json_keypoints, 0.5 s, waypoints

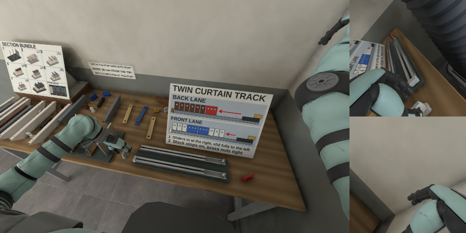R 620 -363 442, 0 0 -100, 100 0 0, 81, tips 13 -10 103, 18 89 104, 3 89 105. L 334 312 48, 0 0 -100, -13 99 0, 28, tips 12 -19 105, 18 -59 105, 4 -60 105. Base. Head 12 46. Camera 95 17 623, 65 14 -75, 20 -98 -1
{"right": {"points": [619.6, -363.1, 561.6, 569.2, -363.1, 441.6, 669.8, -363.0, 441.6], "thumb": [12.6, -10.3, 103.3], "index": [17.8, 89.0, 104.3], "middle": [3.4, 89.5, 105.3]}, "left": {"points": [333.7, 311.9, 168.3, 330.7, 336.1, 48.4, 337.1, 288.8, 48.2], "thumb": [12.5, -19.3, 104.5], "index": [17.7, -59.4, 105.3], "middle": [3.5, -60.0, 105.4]}, "base": [0.0, 0.0, 0.000], "head": [0.201, 0.800]}

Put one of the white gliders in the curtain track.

{"right": {"points": [619.6, -363.0, 561.6, 569.3, -363.0, 441.6, 669.9, -362.9, 441.6]}, "left": {"points": [334.0, 313.8, 152.4, 330.6, 338.2, 32.5, 337.4, 290.5, 32.3], "thumb": [12.3, -19.0, 104.5], "index": [17.7, -59.6, 105.3], "middle": [3.5, -59.3, 104.7]}, "head": [0.204, 0.799]}
